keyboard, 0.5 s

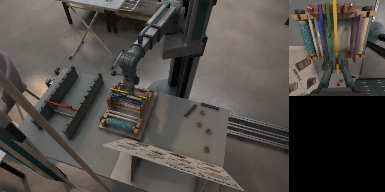R -81 919 701, 0 100 -1, 31 1 95, 7. Base. Camera 1109, -1 81 59, 100 1 0

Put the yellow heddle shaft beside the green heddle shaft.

> a1 f8 x7
